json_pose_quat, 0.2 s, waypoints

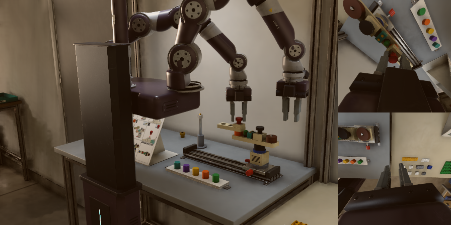R 250 -490 282, 0 0 -100, 22 -98 0, 25. L 322 -231 222, 0 0 -100, -64 77 0, 34. Base. Camera -913 -1080 623, 69 69 -24, 70 -71 -3
{"right": {"position": [0.250, -0.490, 0.282], "rotation": [0.000, -0.994, -0.110, -0.001], "gripper": 0.025}, "left": {"position": [0.322, -0.231, 0.222], "rotation": [0.001, 0.341, -0.940, 0.001], "gripper": 0.034}, "base": [0.000, 0.000, 0.000]}

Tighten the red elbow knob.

{"left": {"position": [0.322, -0.230, 0.222], "rotation": [0.001, 0.466, -0.885, 0.001], "gripper": 0.000}}
